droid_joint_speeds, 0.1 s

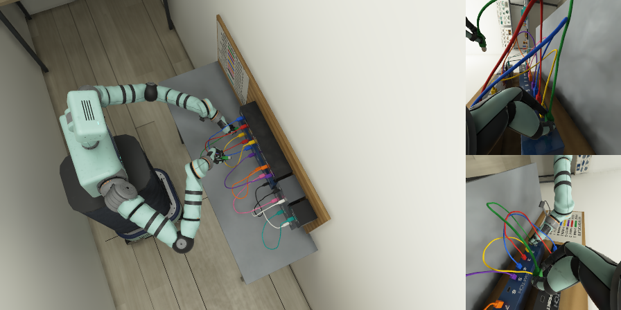R joints 47 70 -28 127 75 -73 2, 505 -221 1098, 66 -26 -71, 37 93 0, 4, tips 13 28 104, 13 50 105, 6 38 52. L joints 64 17 -44 68 66 -49 -42, 635 -64 969, 69 -6 -73, 2 100 -7, 3, tips 13 -28 104, 13 -49 106, 6 -38 53. Torso joints 282. Base. Camera 292 -716 2576, 16 31 -94, 91 -42 2

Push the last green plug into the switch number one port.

[-0.02, 0.02, 0.02, 0.03, 0.00, 0.01, 0.01, 1.00, 0.000, 0.000, 0.000, 0.000, 0.000, 0.000, 0.000, 0.000, 0.000, -0.07, 0.04, -0.01, 0.21, -0.12, -0.07, 0.18, 1.00, 0.000, 0.000, 0.000, -0.006, -0.009, 0.010, 0.000, 0.000, 0.000, 0.000, 0.000, 0.000, 0.00]
